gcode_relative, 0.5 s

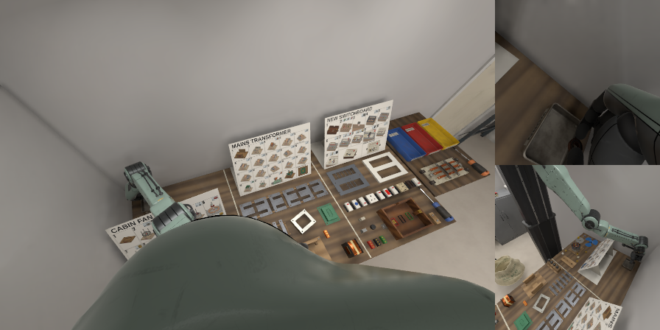R 637 318 73, 18 -29 -94, 10 96 -27, 6, tips 23 37 129, 24 72 131, 8 53 81, -13 50 71. Base. Head -17 57. Camera 97 -20 1001, 52 -16 -84, -30 -95 0

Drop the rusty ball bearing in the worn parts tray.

G91 G1 X-1.1 Y-2.8 Z-40.0 A0.0 B0.0 C0.0 S0.0
M100 (thumb) -0.1 -1.2 0.7
M100 (index) -0.2 2.5 1.4
M100 (middle) 0.0 -0.1 1.2
M100 (ring) 0.0 -0.5 1.3
